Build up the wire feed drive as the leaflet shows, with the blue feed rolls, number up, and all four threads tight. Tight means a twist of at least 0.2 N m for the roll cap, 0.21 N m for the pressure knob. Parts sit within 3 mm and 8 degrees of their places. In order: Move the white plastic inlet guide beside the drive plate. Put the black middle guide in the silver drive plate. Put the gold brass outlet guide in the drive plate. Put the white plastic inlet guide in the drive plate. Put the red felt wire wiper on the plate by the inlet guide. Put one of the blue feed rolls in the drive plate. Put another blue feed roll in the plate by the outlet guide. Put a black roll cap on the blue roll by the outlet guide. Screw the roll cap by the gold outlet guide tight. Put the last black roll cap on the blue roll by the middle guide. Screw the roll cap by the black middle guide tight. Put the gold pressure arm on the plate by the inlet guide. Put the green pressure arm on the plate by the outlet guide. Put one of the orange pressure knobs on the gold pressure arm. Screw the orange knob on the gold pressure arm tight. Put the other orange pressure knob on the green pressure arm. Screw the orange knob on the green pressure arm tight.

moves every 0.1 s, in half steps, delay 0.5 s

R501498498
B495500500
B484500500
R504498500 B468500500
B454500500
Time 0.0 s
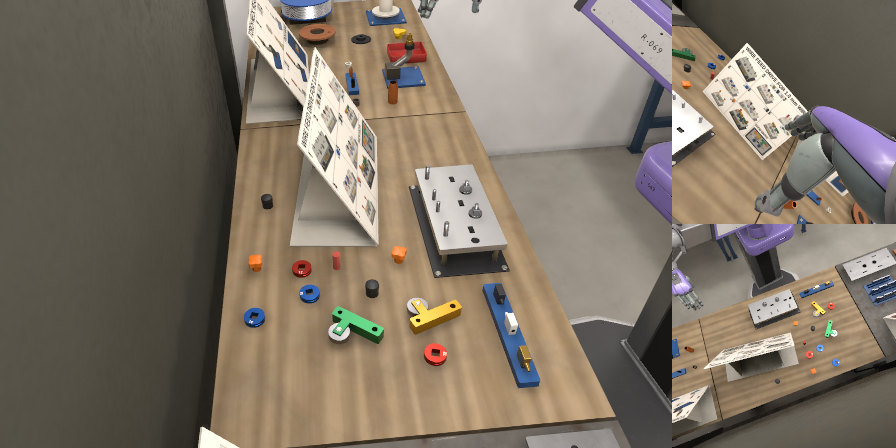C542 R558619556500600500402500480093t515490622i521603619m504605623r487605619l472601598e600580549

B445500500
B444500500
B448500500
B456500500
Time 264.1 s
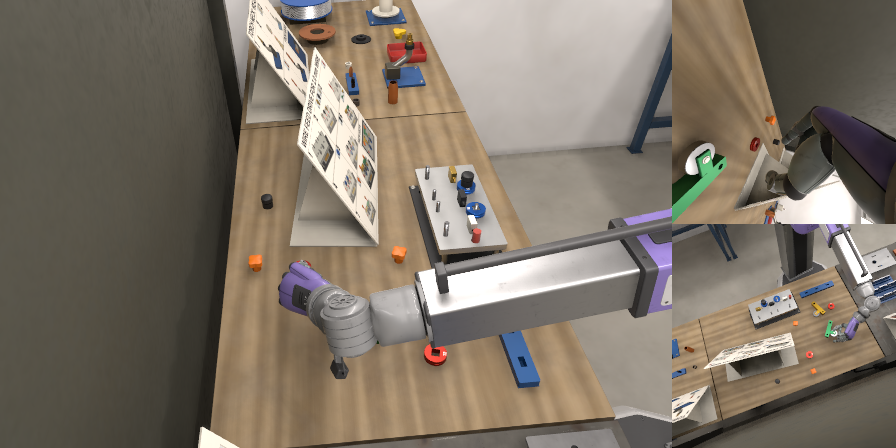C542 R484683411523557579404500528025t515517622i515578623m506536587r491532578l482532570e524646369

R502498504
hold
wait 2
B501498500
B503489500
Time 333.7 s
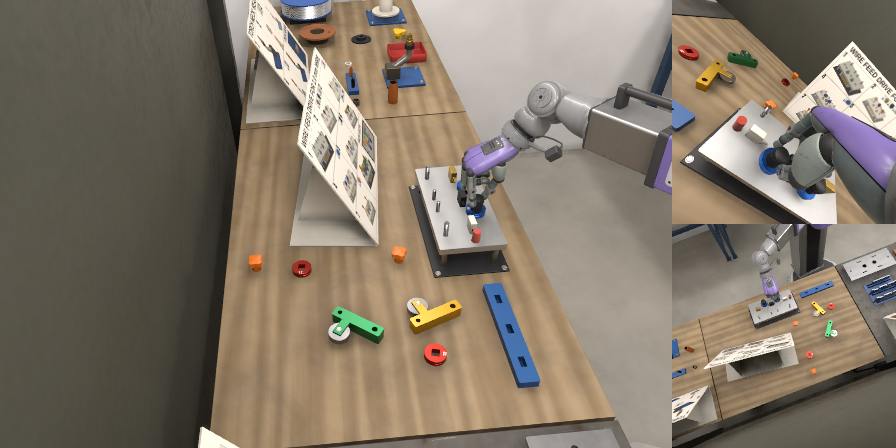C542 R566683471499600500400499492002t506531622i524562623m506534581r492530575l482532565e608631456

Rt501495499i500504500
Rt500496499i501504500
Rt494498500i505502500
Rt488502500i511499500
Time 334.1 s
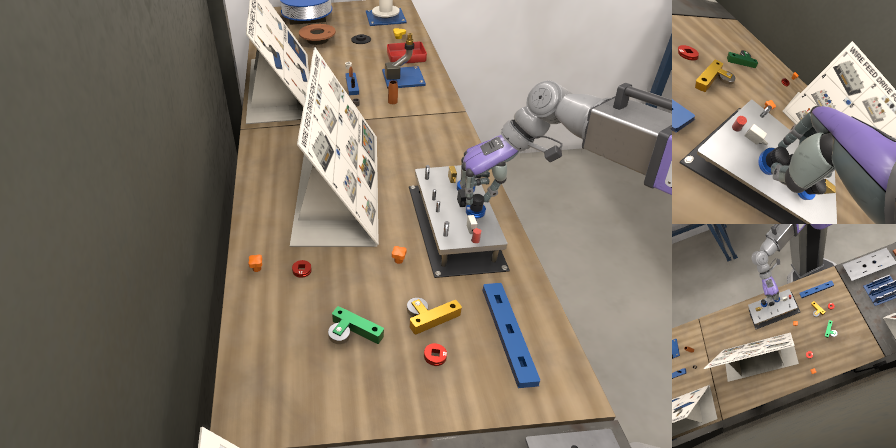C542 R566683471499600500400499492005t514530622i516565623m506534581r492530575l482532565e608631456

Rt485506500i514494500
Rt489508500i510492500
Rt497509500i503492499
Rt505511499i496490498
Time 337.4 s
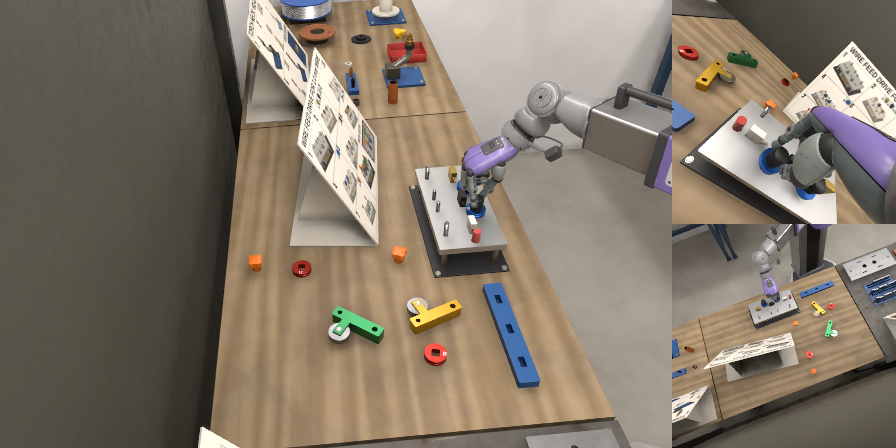C542 R566683470499600500400499492000t501535622i527559622m506534581r492530575l482532565e608631456

Rt514511497
Rt510507498i499494498
Rt509499500i499502500
Rt509495501i498507500
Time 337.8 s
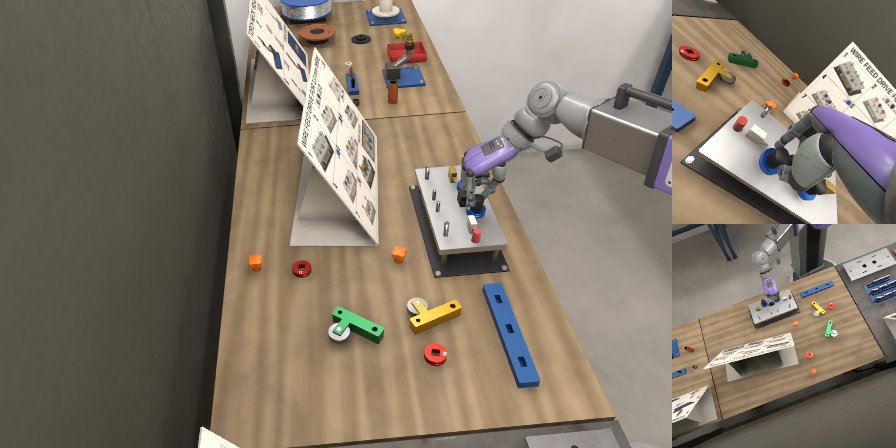C542 R566683470499600500400499491002t504532621i521563622m506534581r492530575l482532565e608631456

hold
Rt502497500
hold
hold
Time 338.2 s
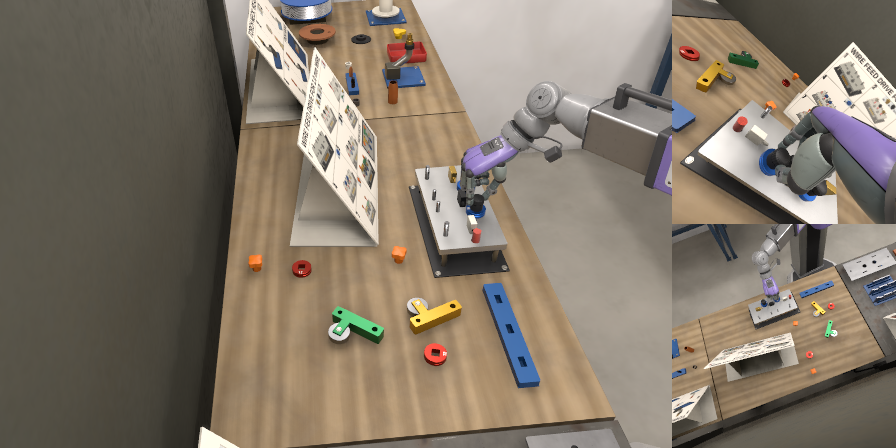C542 R565683470499600500400499491004t507529621i517564623m506534581r492530575l482532565e608631456

hold
Rm500501503r500501502l500500503
Rt500500501r500501503l500501506
Rm500501503
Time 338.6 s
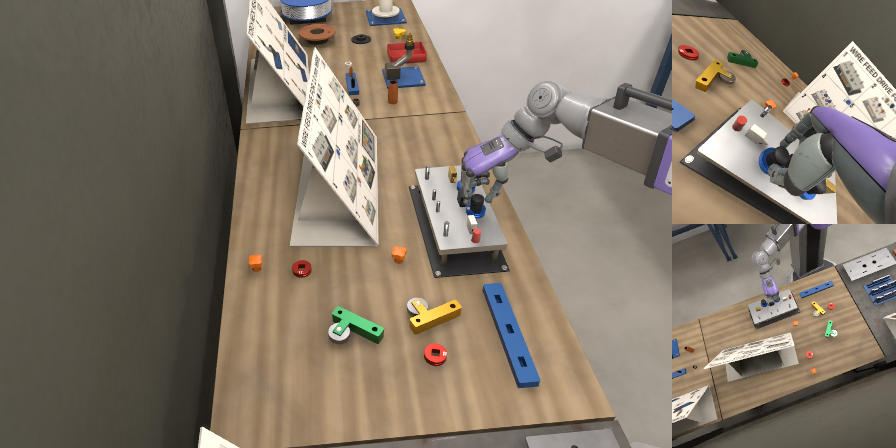C542 R566683471499600500400499492012t515525621i515570623m506534581r492530575l482532565e608631456

Rt500503500i500497500m500502504
Rt500505500i500496500
Rt500505500i500495500m500501502
Rt500504500i500495499
Rt500501500i500498500
Rt501514495i502485497m500499498r500500498l500500499
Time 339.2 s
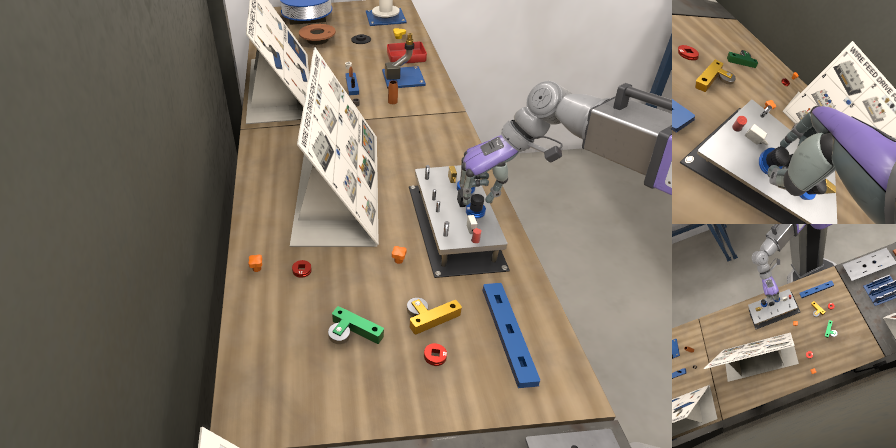C542 R566683470499600500400499492013t515525622i515570623m506535585r492531578l482532570e608631456

Rt503527488i505471491m500498496r500499496l501499496
Rt505535482i507462485m500498496
Ri507463485m500498496r500499496l502499496
Ri507463484m501498496r500499496l501500496
Rm501499496r500499496l501500496
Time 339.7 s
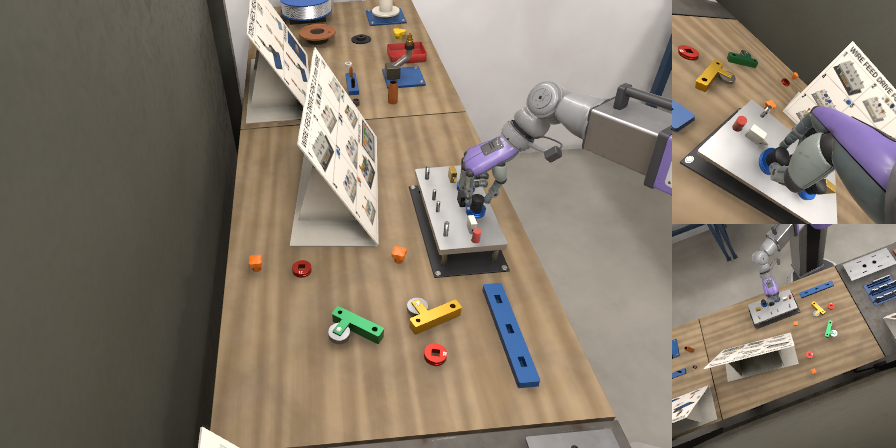C542 R566683470499600500400499492007t515529622i515566623m506536586r492531578l482532570e608631456

Rm500499496r500499496l501500496
Rt504534482m500499496r500499496l501500496
Rm500499496r500499496l500500497
Rm500499496r500499496l500500497
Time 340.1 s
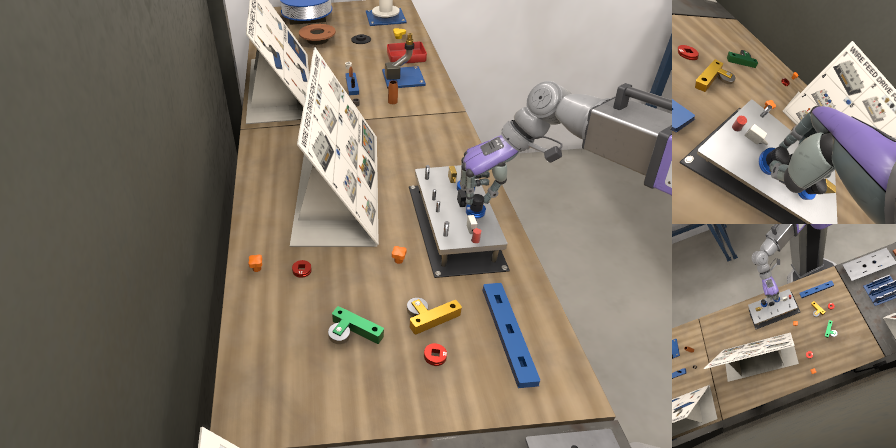C542 R566683471499600500400499492003t516531622i515565623m506534581r492530573l483531564e608631456

Rm500499496r500500496
R501498498500504500500
R501498498500508500500m500500497r500500497
R500498496500510500500
R500498496500510500500
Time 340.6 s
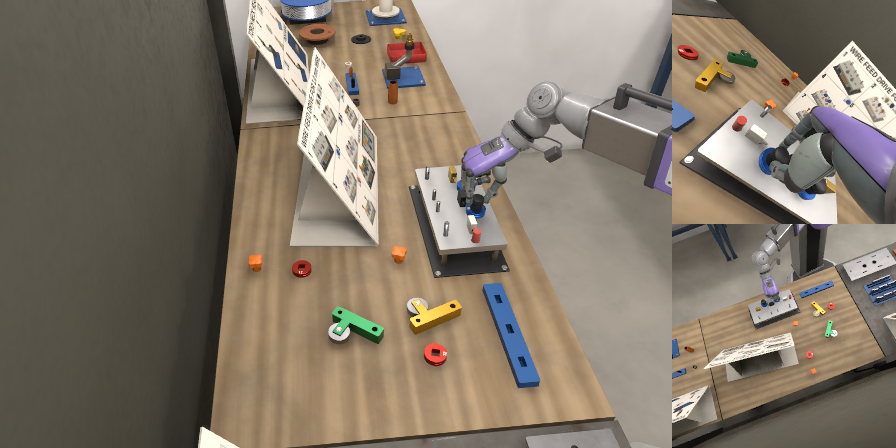C542 R566683471499600500400499492003t516531622i515565623m507532575r492528568l483531558e608631456

R499498497500510500500
R501498498501510498500
R501498498501510498500
R501498498500510500500
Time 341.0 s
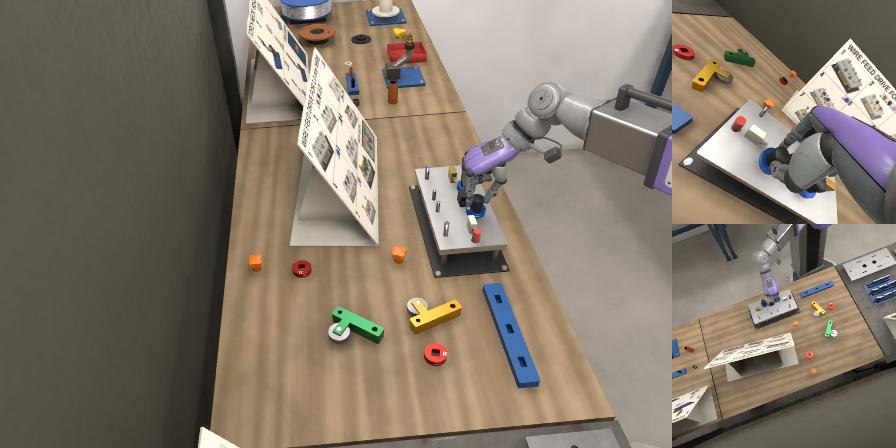C542 R566683470499600500400499496002t515531621i516565623m507532571r492528565l483531556e608631455

R501498498500510500500
R501498498500510500500
R501498498500510500500
R501498498500510500500t509534482m500501499r500501498
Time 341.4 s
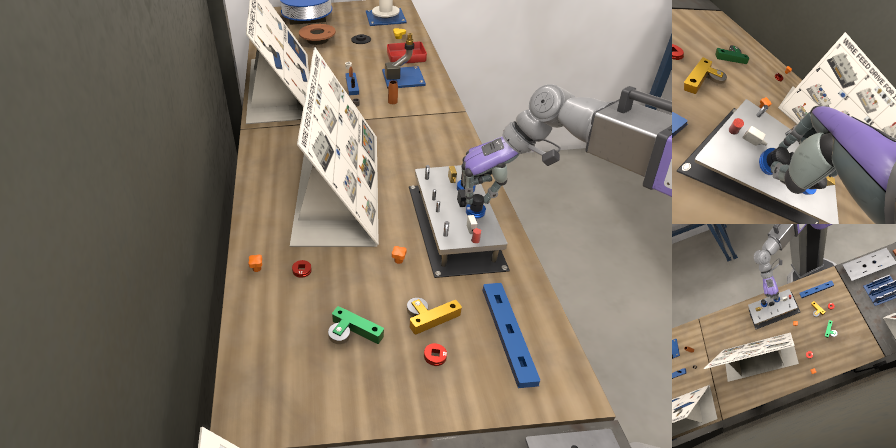C542 R566683470500600500400500503002t513531621i516565623m507532571r492528565l483531556e608631453

R501498498500510500500
R501498498500510500500
R501498498500510500500
R503498499501510498500
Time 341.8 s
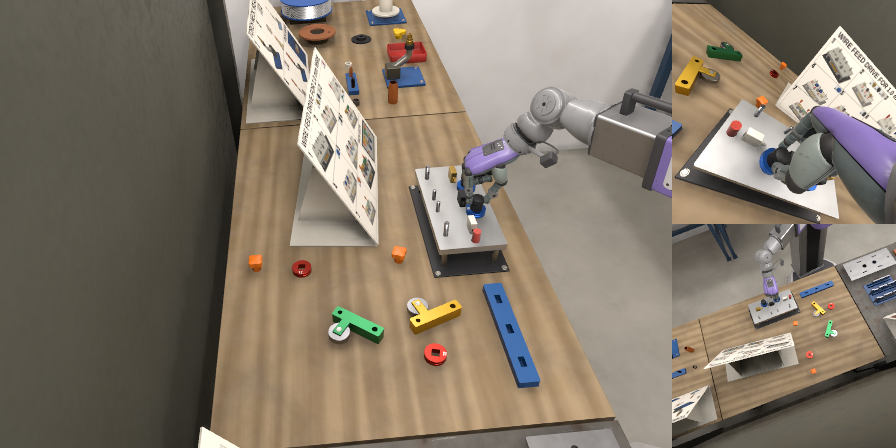C542 R566683470500600500401500510002t512531621i516564623m507532571r492528565l483531556e609631451

R503498499501510498500t512535482i506464485
R503498499502512501500
R503498499502512501500
R503498499500510500500
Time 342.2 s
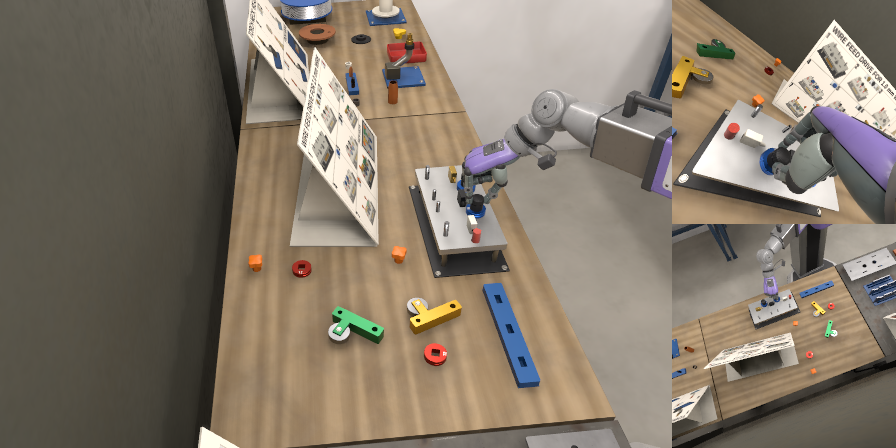C542 R566683470499600499401499517003t511531621i516564623m507533570r492529564l483531556e609631449

R502498501500508500500
R502496501500506500500t514534482
R503496499501506498500
Rt515535482
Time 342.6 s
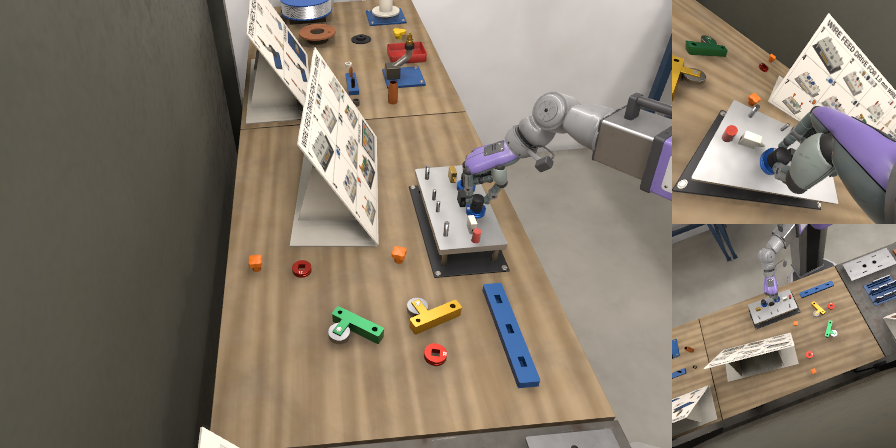C542 R566683470499600500403499523002t510531621i517565623m507533570r492529564l483531556e609631447

R503498499500504500500
R503498499500506500500
Rt516535481
hold
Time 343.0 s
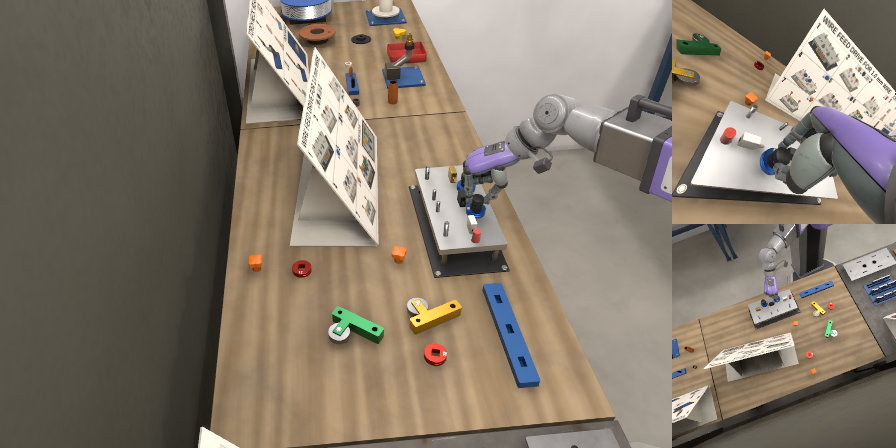C542 R566683470499600500404499527002t510531621i517564623m507533570r492529564l483531556e609631446

R503498499500504500500
R501498498500500500500
Rt516535481i506464485
hold
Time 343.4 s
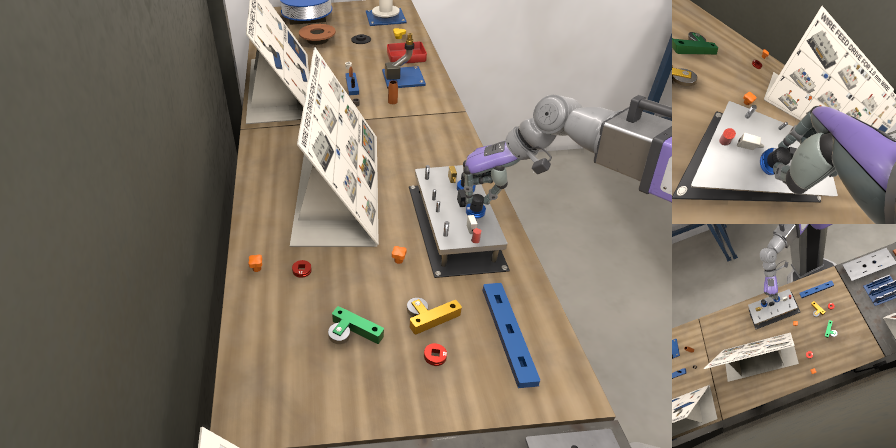C542 R566683470499600500404500530002t510531621i517565623m507533570r492529564l483531556e609631446

hold
Rt517535480
hold
hold
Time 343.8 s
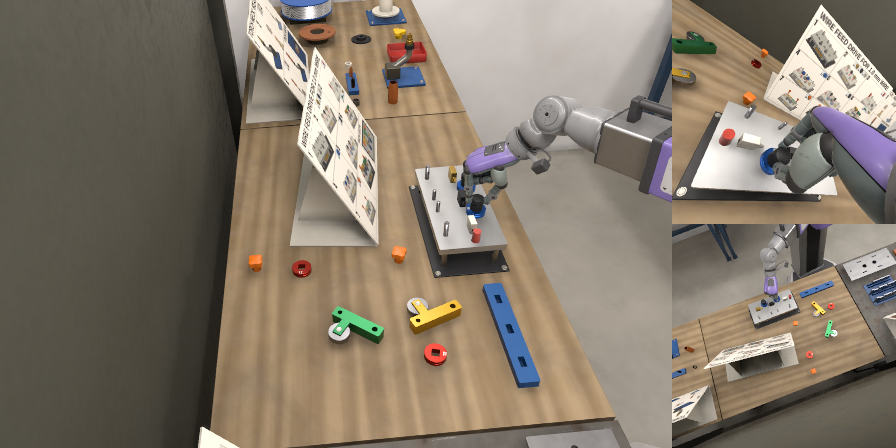C542 R566683470499600500404499529002t511531621i517565623m507533570r492529564l483531556e609631446

hold
hold
Rt517535480
hold
Rt510519493i502481495r500500499
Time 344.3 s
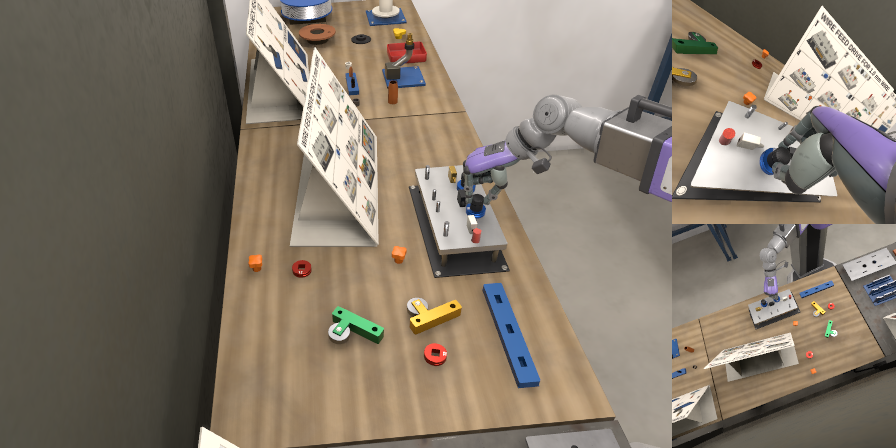C542 R566683470499600500404499529002t512531621i516565623m507533570r492529564l483531556e609631446

Rt499500500i501500500r501500500
Ri500501500r499500500
Rt501499500r499500500
Ri499500500
Rt501499500
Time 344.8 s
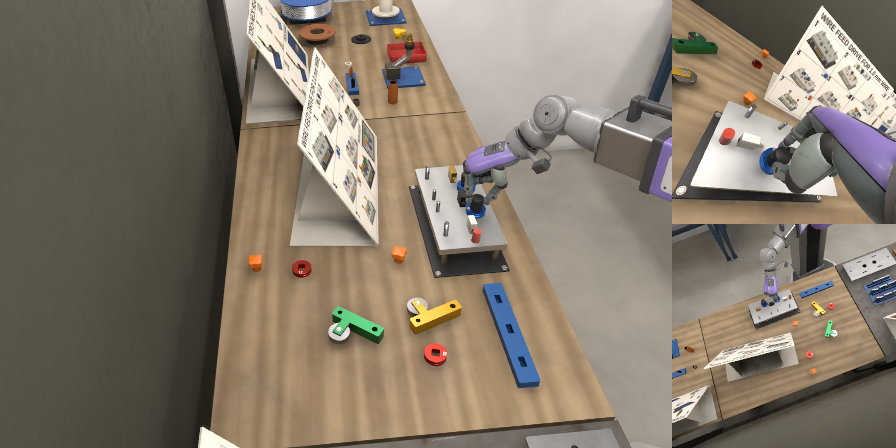C542 R566683470499600500404499529003t513531621i516565623m507533570r492529564l483531556e609631446

Rt501495499i500504500m500500501
Rt502491500i499508500m500502505r500500503l500500502
Rt502491500i499510500m500501510r499501509l499500508
Rt502495501i499505500m499502512l500499508
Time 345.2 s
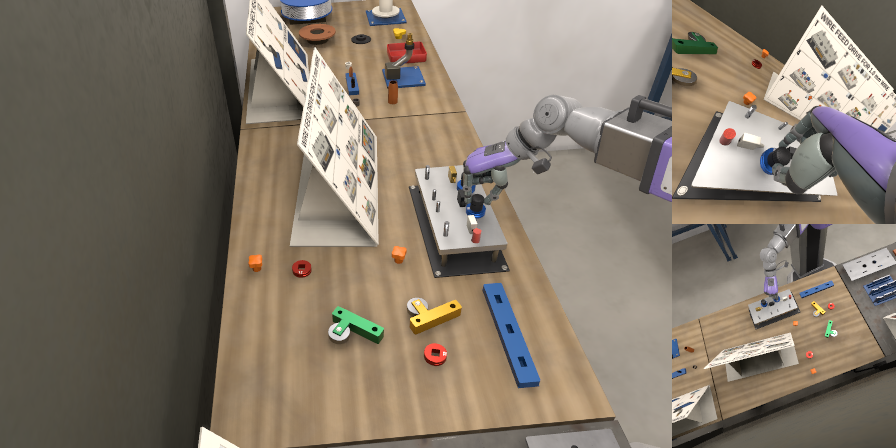C542 R566683470500600500404500529006t512529622i516568623m507533570r492529565l483531557e609631446

Ri499500500r500501506l500501508
Rt501500500i500498500m500501503r500502504
Rm500501503r500501503l500502505
Rm500501503r500501502l500501502
Rl500501502
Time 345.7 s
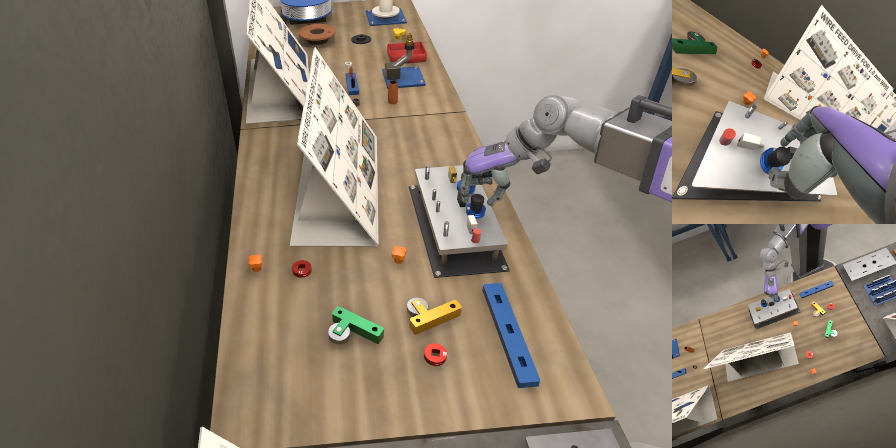C542 R566683470500600500404500530020t514520621i515576623m507534578r492529571l482531562e609631446

Rm500501502r500500501l500500502
Rl500500502
R500498500
R500488500
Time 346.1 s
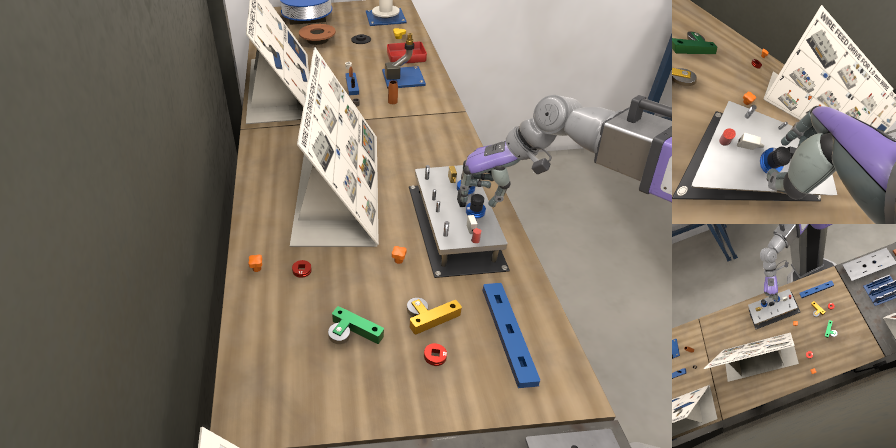C542 R566683470500600500404500530021t515520622i515575623m506536585r492531577l482532568e609631446

R500474500
R498458499500502500500
R494450494500504500500
R479462485499514502500
R460478476499524502500
R447492471497532501500
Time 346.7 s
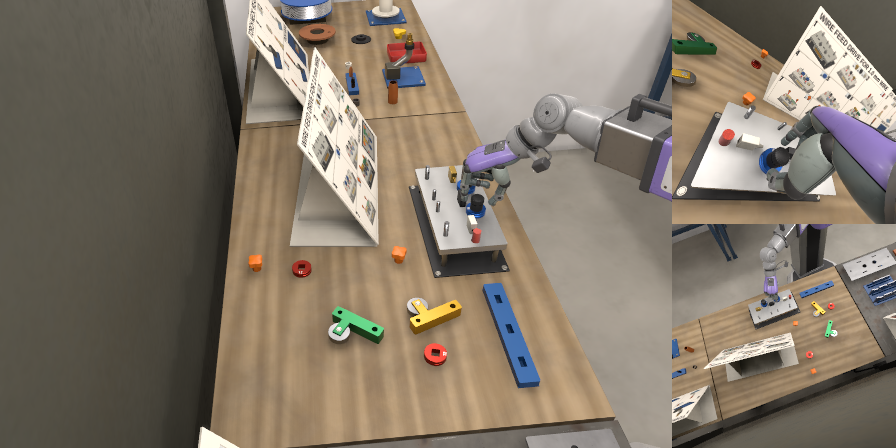C542 R566681470500600500404500530021t515520622i515575623m506536587r492531579l482532570e609629446

R442498468497534501500
R442500468496536502500
R442500468498536503500t501501501i500497500
R444500469499534502500t501500500
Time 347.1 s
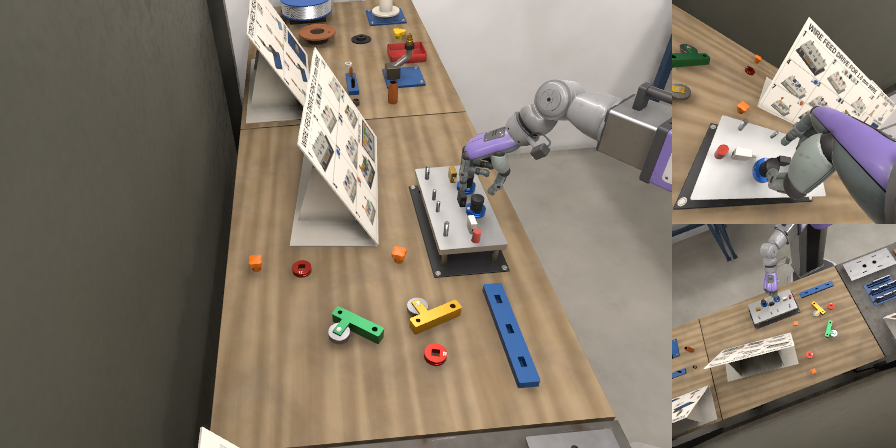C542 R562674468499600499408499538021t515520622i515575623m506536587r492531579l482532570e605623442

R447502468499534502500t501508499i501490499m500499499r500500498l500500499
R456508460496532502500t500501500i500499500m499500500r500500499l500500501
R466516447498528503500t499501500m500500501
R482528433497524505500i499504500m500500501
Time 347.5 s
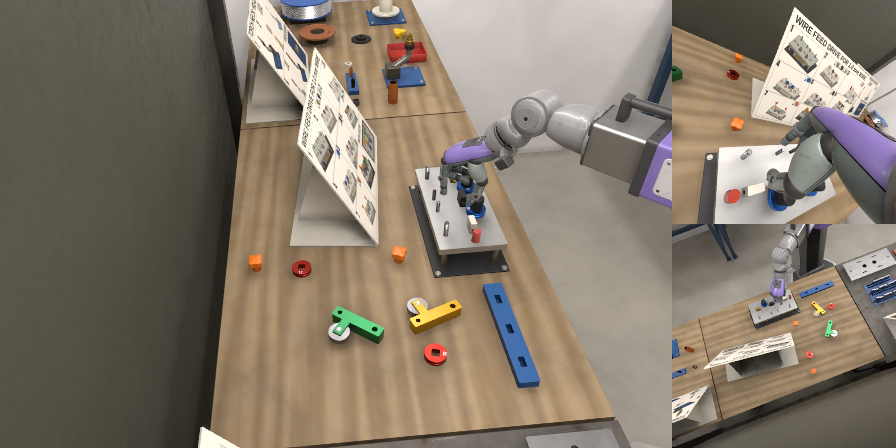C542 R550673462498600497420500559020t515520622i515574623m506536587r492531579l482532570e594623433

R495536422497520505500
R500538418497518505500l500501500
R500536418497518505500
R497536419495518504500
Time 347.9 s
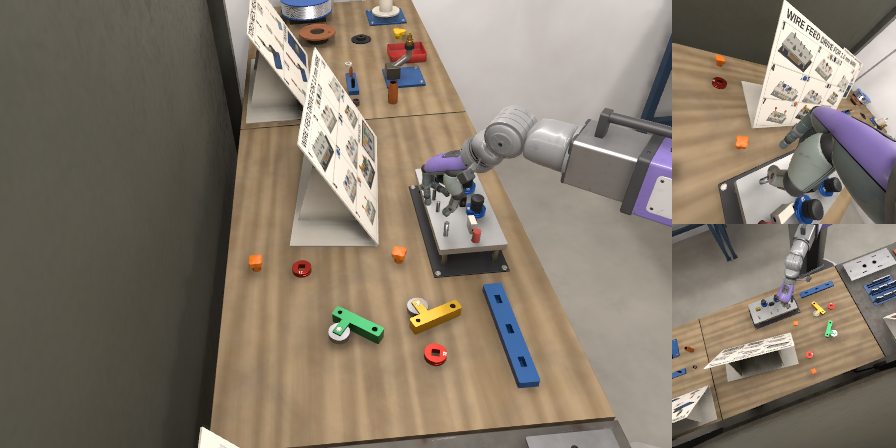C542 R541675454496600497435500576015t515523622i516570623m506536587r492531578l482532570e584625422

R497538419495518504500
R499540423498516503500
R503544429498516503500
R506544443496510502500
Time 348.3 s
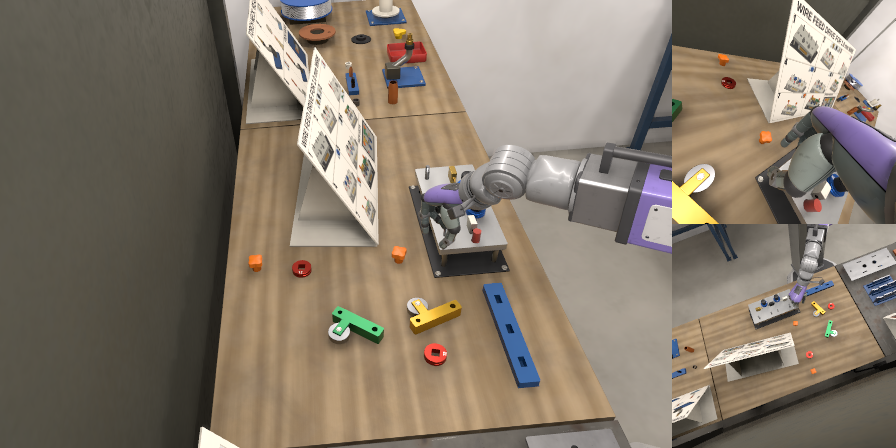C542 R539683438491600496446499584016t515523622i515572623m506536587r492531578l482532570e584631407

R508544458497504501500
R509534473
R506524485m500500499
R504512493
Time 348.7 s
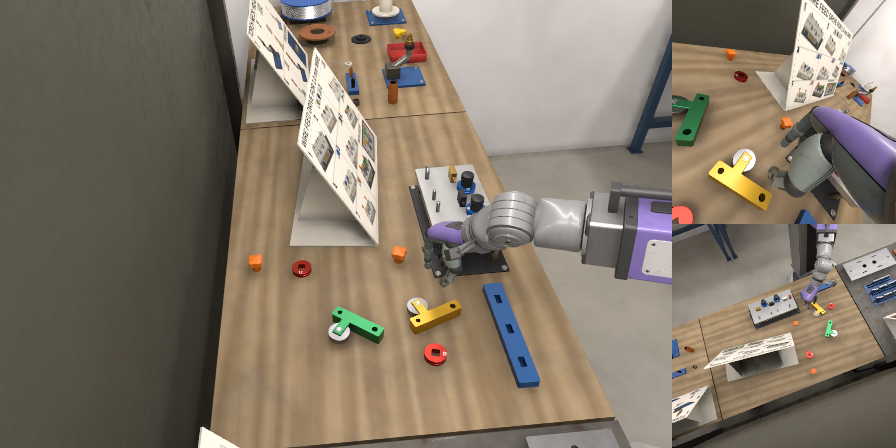C542 R539691423488599495456499590016t515523622i515572623m506536587r492531578l482533570e584638393

hold
hold
R500498500
hold
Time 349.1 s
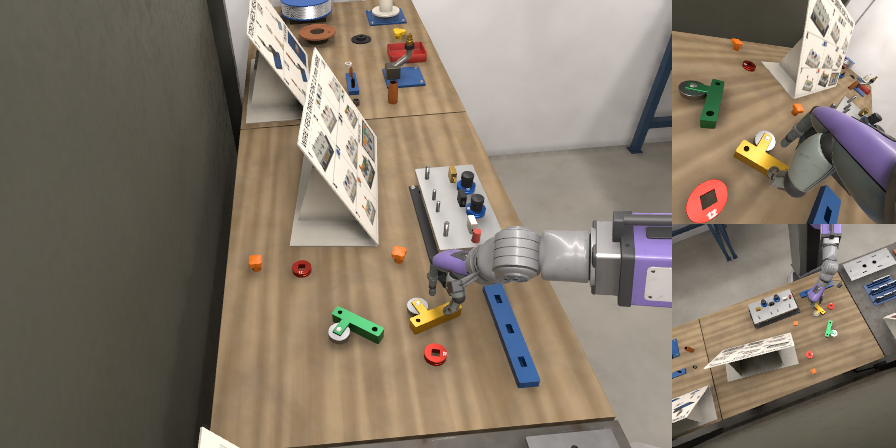C542 R540698416487599495458500591016t515523622i515572623m506536587r492531578l482533570e585643388

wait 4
R501500503
hold
hold
hold
Rt500502500i500499500
R501502498t501505499i501497500
R501506498t502515496i502486498m500499497r500499497l501499498
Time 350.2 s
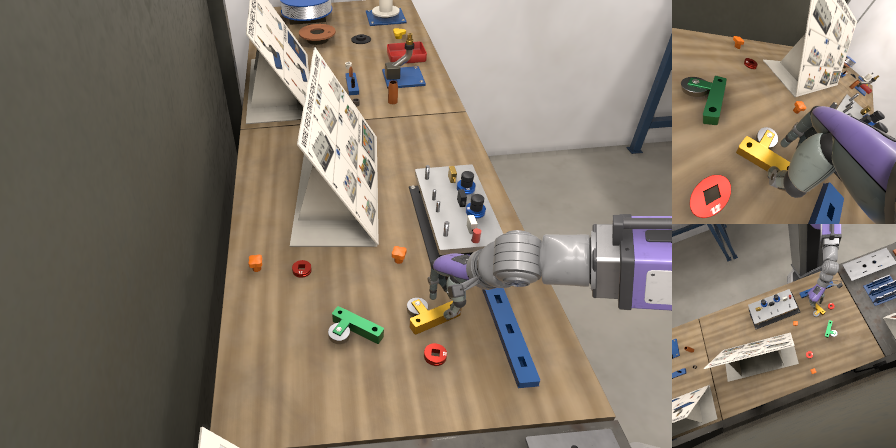C542 R541699416488599494458500591016t515523622i515572623m506536587r492531578l482533570e585644388

R499510497t500500501i499500500m500500501r499500500l501500501
R498512499t500504499i500496499m500500499r500500499l501500500
R498512499t499493502i499506501m500501501r500501501l500501502
R500512500
R501510498m500500501l500500501
R501510498
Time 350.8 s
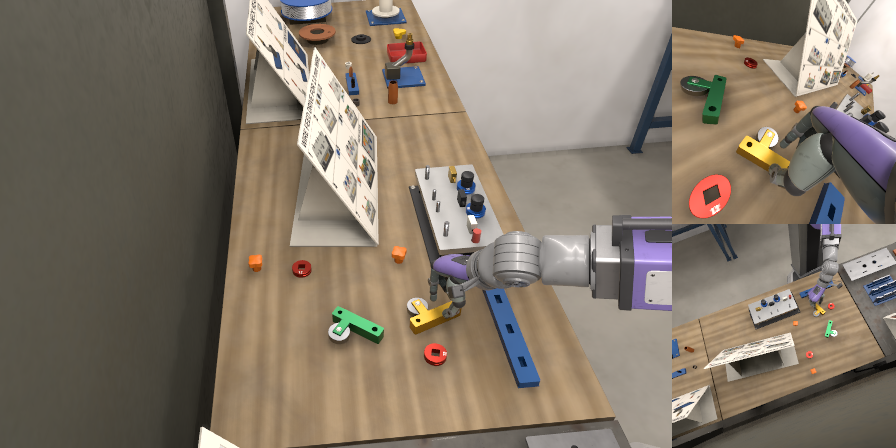C542 R541700416488599494458500591003t516532620i516564622m506536585r492531577l482532569e585645387

R498512499
R500510500
R500508500
hold
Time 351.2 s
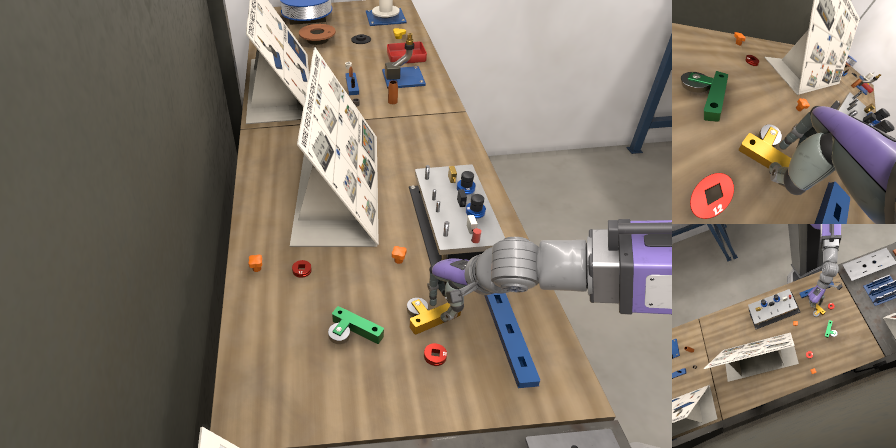C542 R540703416488599494458500591012t515526622i515569623m506537586r491532578l482533571e585647387

hold
hold
Rt500503500i500496500
Rt500506500i500494499
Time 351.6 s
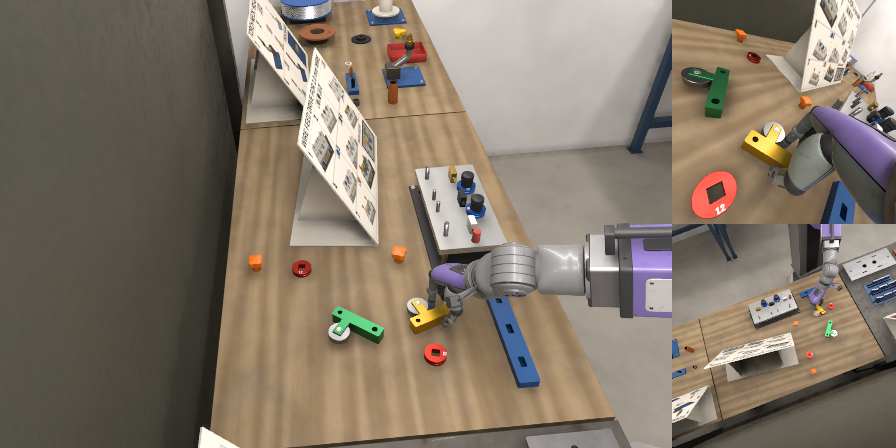C542 R540705415488599494458500591013t515525622i515570623m506536587r491532578l481532571e585649387

hold
Rt500505500
Rt500501499i500503500
Rt501509497i501494499m500499498r500499497l501500498
Rt502518493i502485496m500498496r500499496l502499496
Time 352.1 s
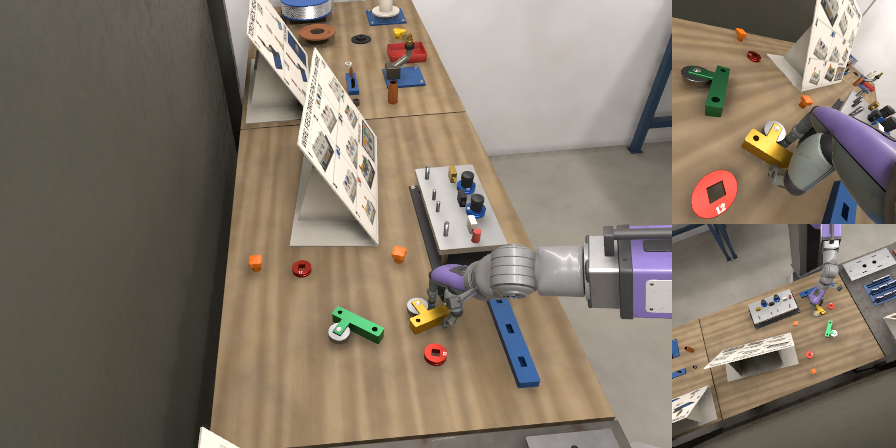C542 R540705415488599494458500591010t515526622i515567623m506536587r491532578l481532571e585649387

Rt502521492i503480495m500498496r500499496
Rm500498496r500499496l502499496
Rm500498496r500499496l502499496
Rm500499496r500499496l501499496
Rm500499496r500499496l501499496
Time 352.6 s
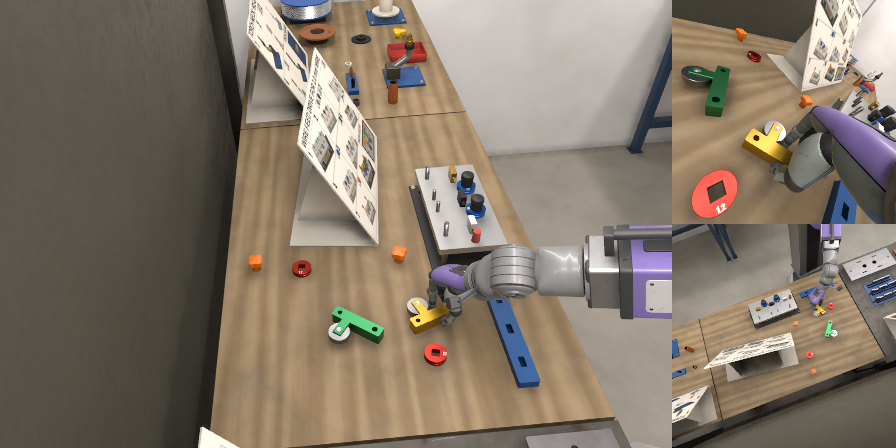C542 R540705415488599494458500591004t515531621i516564622m506536586r492531577l482532569e585649387

Rm501499496r500499496l501500497
Rm501499496r500499496l501500497
Rm500499496r500499496
Rm500499496r500499496
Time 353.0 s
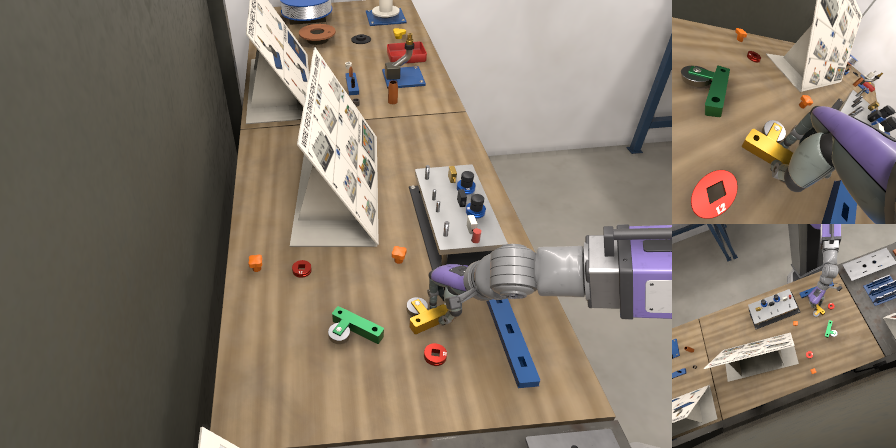C542 R540705415488599494458500591001t515532621i516563622m506533580r492530573l483530564e585649387

Ri503481494m500500497r500500496l500501499
hold
Rm500501498l500501499
R500496500
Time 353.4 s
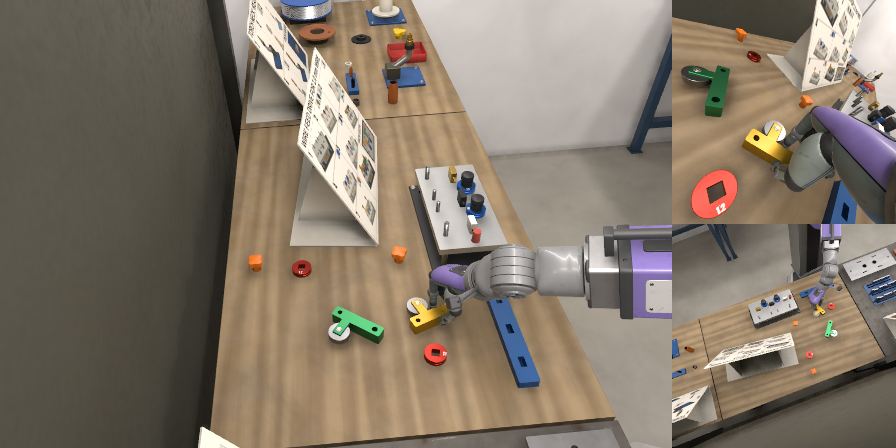C542 R540705415488599494458500591001t515532621i516563622m507532575r492529568l484530559e585649387

R500494500t503520492m500500498r500500497
R500490500
R502488501
R502488501
R502490501
R500492500
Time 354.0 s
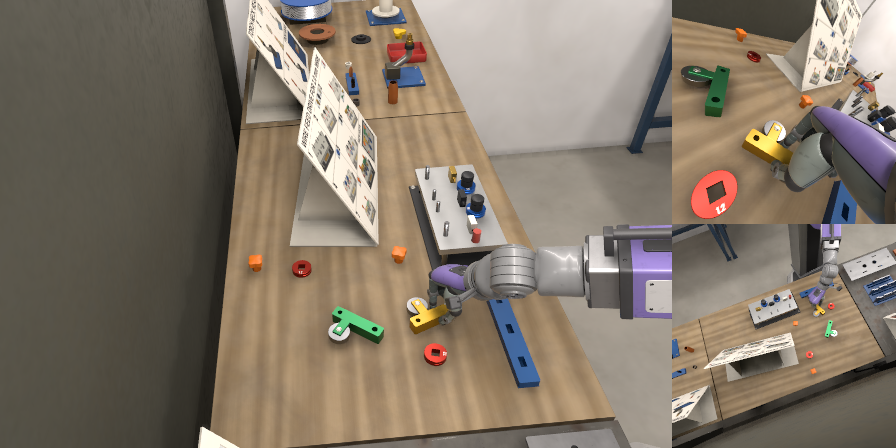C542 R540705415488599494458500591001t515532621i516563622m507533571r492529565l483531557e584649387

hold
hold
R502494501
hold
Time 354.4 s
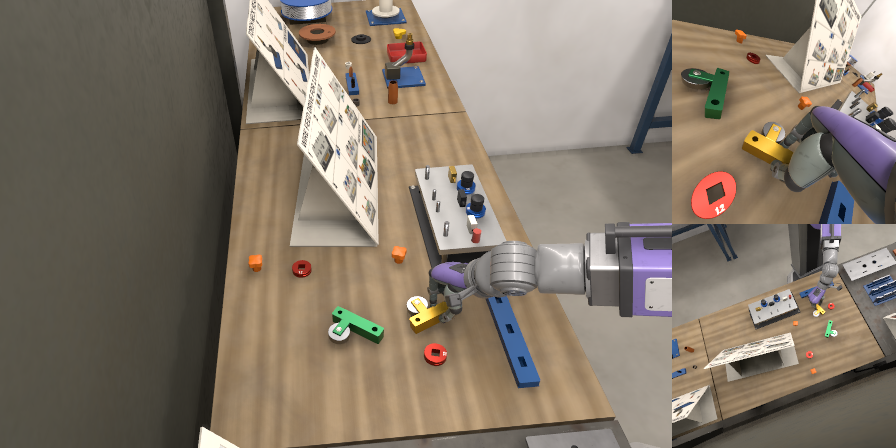C542 R540703415488599494458500591001t515532621i516564622m507532570r492529564l483531556e585647387

hold
hold
hold
Rt503524490i504477492
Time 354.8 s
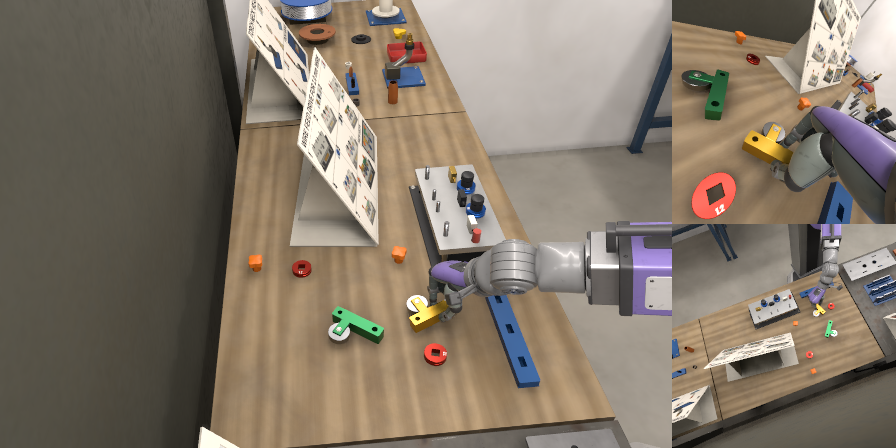C542 R540703415488599494458500591001t515532621i516564622m507532570r492529564l483531556e585647387

Rt505534482i507465485m500500501r499501499l501500501
Rt505535480i507464483
Rt505536480i507463483m500501500
Rm500500499r500500499
hold
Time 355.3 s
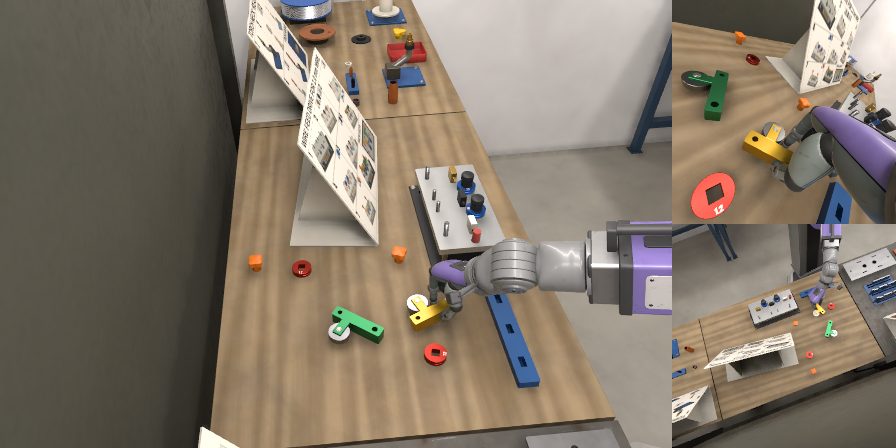C542 R540703416488599494458500591001t515532621i516563622m507532570r492529564l483531556e585647387

Ri507461482
hold
hold
hold
